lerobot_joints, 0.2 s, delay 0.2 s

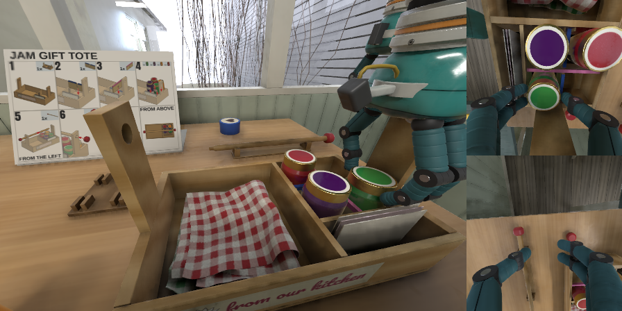R joints 88 75 -77 82 -80 87 26, 510 -381 162, 0 0 -100, -100 0 0, 41, tips 0 -29 145, 12 28 147, -12 28 147. L joints 104 -2 -78 69 -88 78 92, 334 -236 96, 0 -10 -99, 100 0 0, 51, tips 0 35 146, 12 -34 146, -12 -33 146. Torso joints 486. Base. Head -10 30. Camera 197 -16 228, 85 -15 -50, -17 -99 0
{"right_j1.pos": 87.8, "right_j2.pos": 75.0, "right_j3.pos": -77.3, "right_j4.pos": 81.8, "right_j5.pos": -79.8, "right_j6.pos": 86.8, "right_j7.pos": 25.5, "right_grip.pos": 32, "right_thumb_x.pos": 0.0, "right_thumb_y.pos": -29.3, "right_thumb_z.pos": 145.2, "right_index_x.pos": 11.5, "right_index_y.pos": 28.4, "right_index_z.pos": 146.6, "right_middle_x.pos": -11.5, "right_middle_y.pos": 28.4, "right_middle_z.pos": 146.5, "left_j1.pos": 103.6, "left_j2.pos": -2.1, "left_j3.pos": -78.2, "left_j4.pos": 69.3, "left_j5.pos": -88.2, "left_j6.pos": 78.1, "left_j7.pos": 91.5, "left_grip.pos": 41, "left_thumb_x.pos": 0.0, "left_thumb_y.pos": 34.8, "left_thumb_z.pos": 145.9, "left_index_x.pos": 11.5, "left_index_y.pos": -33.6, "left_index_z.pos": 146.4, "left_middle_x.pos": -11.5, "left_middle_y.pos": -33.3, "left_middle_z.pos": 146.5, "t1.pos": 485.9, "forward.pos": 0.0, "left.pos": 0.0, "turn_left.pos": 0.0, "pan.pos": -9.9, "tilt.pos": 29.9}

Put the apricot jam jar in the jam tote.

{"right_j1.pos": 87.8, "right_j2.pos": 75.1, "right_j3.pos": -77.3, "right_j4.pos": 81.8, "right_j5.pos": -79.8, "right_j6.pos": 86.8, "right_j7.pos": 25.5, "right_grip.pos": 32, "right_thumb_x.pos": 0.0, "right_thumb_y.pos": -29.4, "right_thumb_z.pos": 145.1, "right_index_x.pos": 11.5, "right_index_y.pos": 28.3, "right_index_z.pos": 146.7, "right_middle_x.pos": -11.5, "right_middle_y.pos": 27.8, "right_middle_z.pos": 146.1, "left_j1.pos": 104.8, "left_j2.pos": -1.4, "left_j3.pos": -77.1, "left_j4.pos": 69.8, "left_j5.pos": -87.2, "left_j6.pos": 79.2, "left_j7.pos": 91.6, "left_grip.pos": 41, "left_thumb_x.pos": 0.0, "left_thumb_y.pos": 35.1, "left_thumb_z.pos": 145.9, "left_index_x.pos": 11.5, "left_index_y.pos": -34.0, "left_index_z.pos": 146.4, "left_middle_x.pos": -11.5, "left_middle_y.pos": -33.1, "left_middle_z.pos": 146.5, "t1.pos": 485.9, "forward.pos": 0.0, "left.pos": 0.0, "turn_left.pos": 0.0, "pan.pos": -10.0, "tilt.pos": 29.9}
